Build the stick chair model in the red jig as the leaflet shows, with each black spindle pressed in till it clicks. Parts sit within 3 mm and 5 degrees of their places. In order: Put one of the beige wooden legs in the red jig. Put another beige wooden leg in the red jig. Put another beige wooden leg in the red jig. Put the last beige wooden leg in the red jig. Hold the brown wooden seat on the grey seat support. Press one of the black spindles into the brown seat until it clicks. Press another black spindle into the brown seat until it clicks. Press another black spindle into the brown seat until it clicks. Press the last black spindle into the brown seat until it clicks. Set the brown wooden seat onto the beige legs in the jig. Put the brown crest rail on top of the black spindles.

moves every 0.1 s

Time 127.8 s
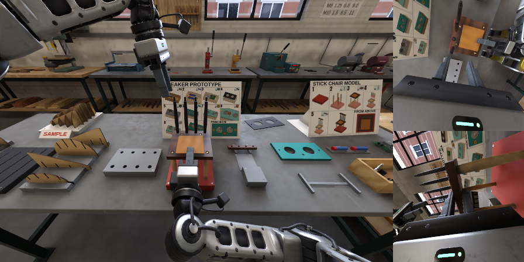C536 R495575324500499600500600501018e563599268 L477535341521598500501500400040e423505291 E500535

L483495480500500482500
L484496480499500482500
L484497481499500482500
L484496482500500482500
L484496483500500483500
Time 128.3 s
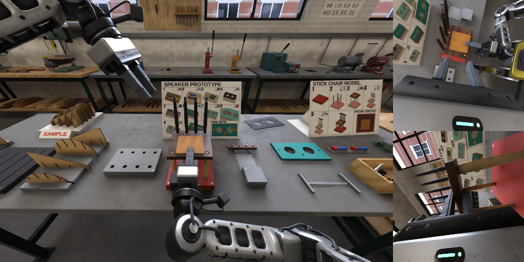C536 R495575324500499600500600501018e563599268 L469533330553585501501501400040e399514281 E500535

L485496484499500484500
L486495485499500485500
L486495485499500486500
L486496486500500487500
L487497488500500488500
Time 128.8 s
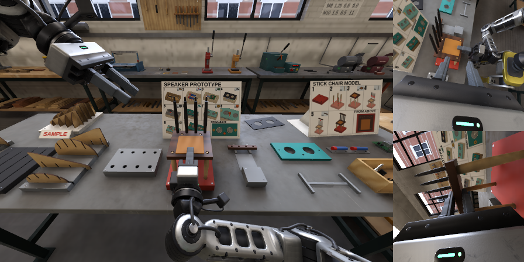C536 R495575324500499600500600501018e563599268 L461530322573568501502500400040e385523269 E500535

L488497489500500488500
L490497491500500490500
L491498492500500491500
L493498494499501492500
L494499495499501494500
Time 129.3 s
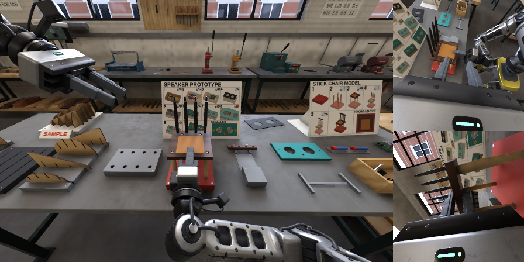C536 R495575324500499600500600501018e563599268 L456529318584554501501500400040e379529260 E500535

L497499497500500497500
hold
hold
hold
R500500500500500500522
hold
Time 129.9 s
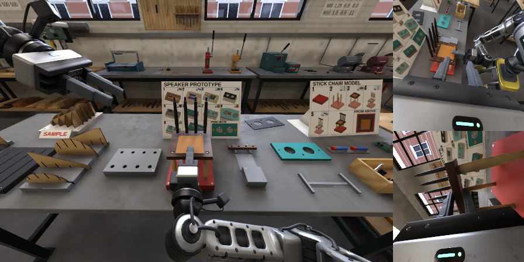C536 R495575324500499600500600501037e563599268 L456529317585553501501500400040e378530259 E500535

hold
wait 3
R500500498
R500500495
R500500493
R500500493
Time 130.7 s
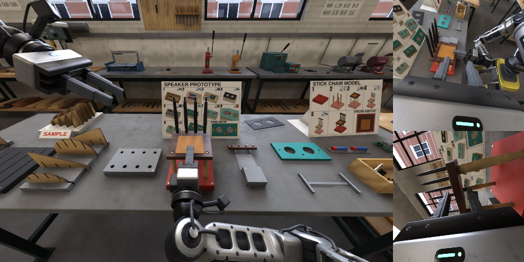C536 R495575322500499600500600501040e563600268 L456529317585553501501500400040e378530259 E500535

R500501492
R500501491
R501500490
R502499490
R503500489
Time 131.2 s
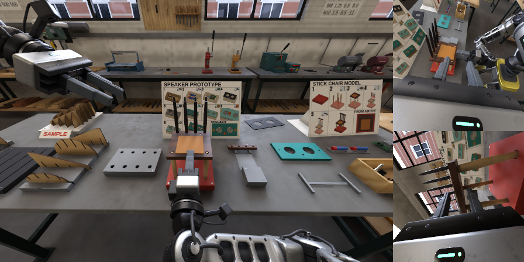C536 R495575317500499600500600501040e563601265 L456529317585553501501500400040e378530259 E500535

R505502489
R508503491
R510502494
R512502496
R514503498
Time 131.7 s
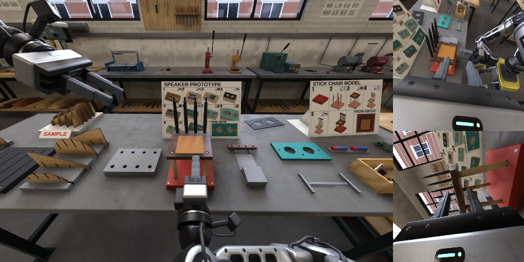C536 R500576313500499600500600501040e568602263 L456529317585553501501500400040e378530259 E500535

R515502499e517496499
R516502501
R517502501
R517503500
R517503499
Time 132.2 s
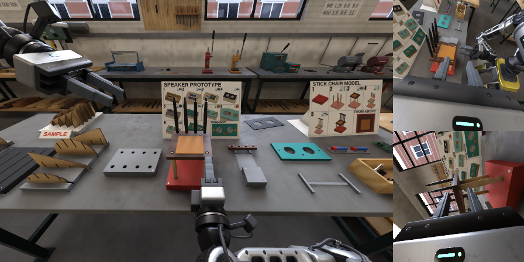C536 R509578313500499600500600501040e578600261 L456529317585553501501500400040e378530259 E500535

R517503500
R518503501
R518503502
R518503503
R518503505e521489499
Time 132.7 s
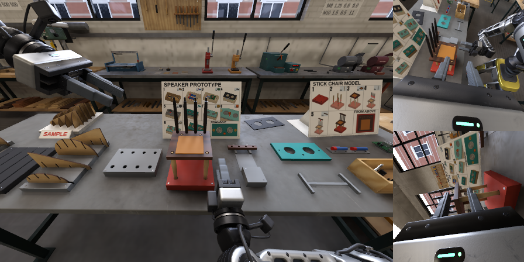C536 R518579313500499600500600501040e589597258 L456529317585553501501500400040e378530259 E500535

R517503509
R516504512498500500500
R514505514492500500500
R512505515485500500500
R510505516482500500500
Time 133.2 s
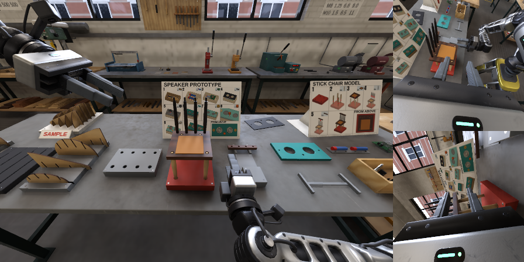C536 R527582320500511599500599489040e597591259 L456529317585553501501500400040e378530259 E500535

R509505516482500500500
R510505515481500500500
R510505514481500500500
R510505513482500500500
R511505512482500500500
